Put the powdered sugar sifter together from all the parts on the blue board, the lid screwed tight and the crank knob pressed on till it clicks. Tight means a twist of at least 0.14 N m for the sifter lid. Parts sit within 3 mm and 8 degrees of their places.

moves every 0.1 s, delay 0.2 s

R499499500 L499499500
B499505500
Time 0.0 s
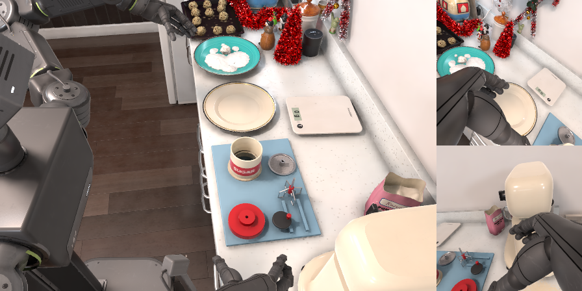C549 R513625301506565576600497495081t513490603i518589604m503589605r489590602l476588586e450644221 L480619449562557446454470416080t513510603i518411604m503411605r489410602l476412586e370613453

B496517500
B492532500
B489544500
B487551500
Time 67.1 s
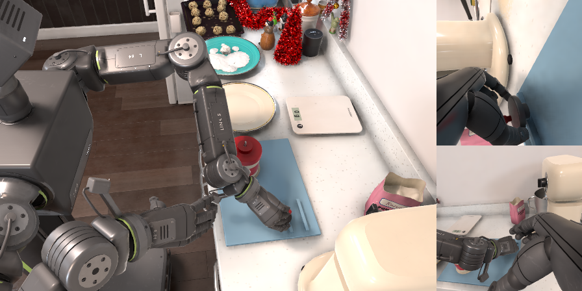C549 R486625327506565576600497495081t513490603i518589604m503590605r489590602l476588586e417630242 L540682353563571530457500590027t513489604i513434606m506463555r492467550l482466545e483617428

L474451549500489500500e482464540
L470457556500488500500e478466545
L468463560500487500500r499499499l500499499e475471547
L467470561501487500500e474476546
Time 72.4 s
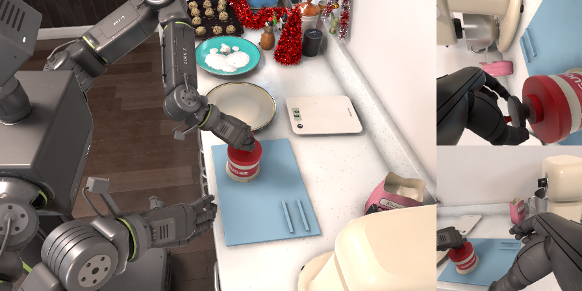C549 R486625327506565576600497495081t513490603i518589604m503590605r489590602l476588586e417631242 L519662393552571547433500574028t513489604i513434605m506462553r491464547l482465542e469602460

L498494500t500501500i500499500
L496488498t500502500i500499500
L494481497t500502500i500498500
L492470495t500505500i500494500m500500501r500501501l500501501
L491459493t500510500i500489500m500501505r500501504e485470495
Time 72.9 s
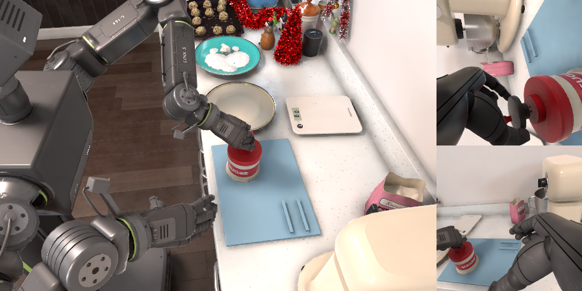C549 R486625327506565576600497495081t513490603i518589604m503590605r489590602l476588586e417631242 L519659393552571547433500574031t513491605i513432606m506462553r491464547l482465542e468600460

L490447493t500508500m500500505r500501503l500502504e478460493
L490440493m500500505r500501505e475459494
L491439494m500500505r500501504l501501505e476466496
L492444495r500501504e479475498
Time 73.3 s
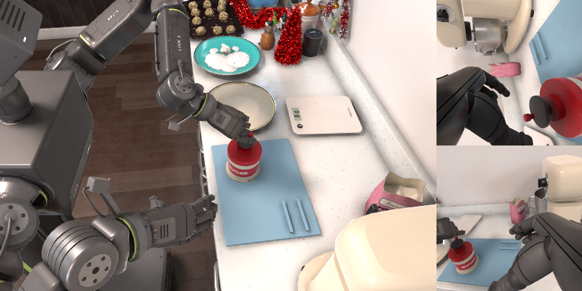C549 R486625327506565576600497495081t513490603i518589604m503590605r489590602l476588586e417631242 L517649391552571547433500574044t513499605i512422606m506463557r491465550l481466544e464593459

L494456497r500500502l501500503e485483498
L495468498e489488499
L497481499r500500501l500500501
hold
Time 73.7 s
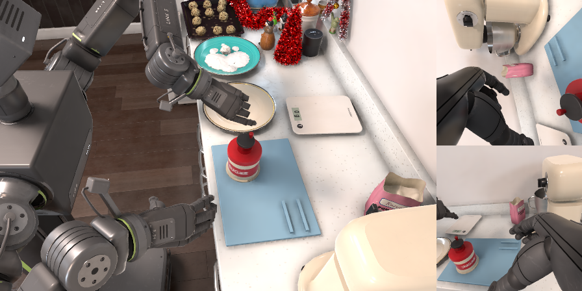C549 R486625327506565576600497495081t513490603i518589604m503590605r489590602l476588586e417631242 L514632389552571547433500574046t513501605i512421606m506463562r491466555l482467549e457584458

hold
L499498501
hold
hold
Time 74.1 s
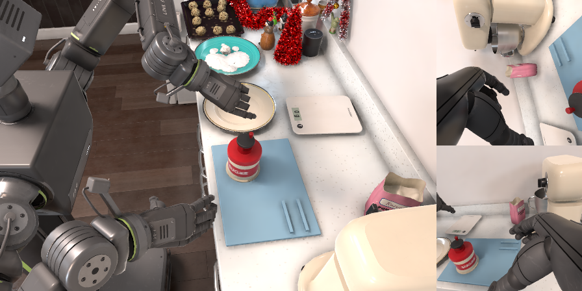C549 R486625327506565576600497495081t513490603i518589604m503590605r489590602l476588586e417630242 L514627389552571547433500574046t513501605i512421606m506463562r492466556l482467550e456582457

hold
hold
hold
hold
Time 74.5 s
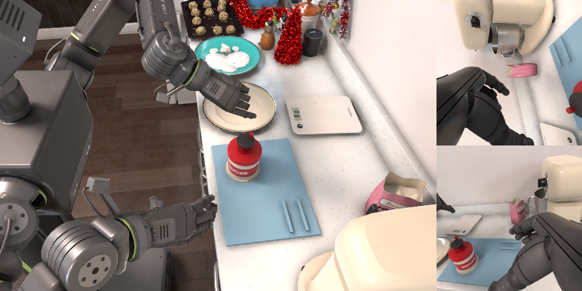C549 R486625327506565576600497495081t513490603i518589604m503590605r489590602l476588586e417630242 L514627389552571547433500574046t513501605i512421606m506463562r492466556l482467550e456582457

hold
hold
hold
hold
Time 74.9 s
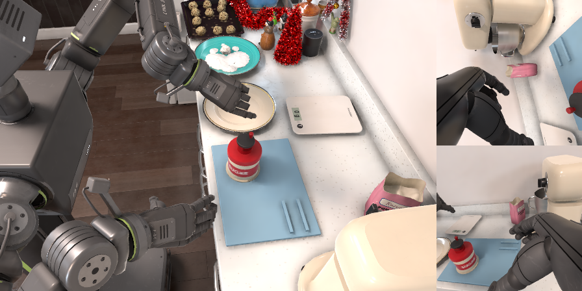C549 R486625327506565576600497495081t513490603i518589604m503590605r489590602l476588586e417630242 L514627389552571547433500574046t513501605i512421606m506463562r492466556l482467550e456582457

done
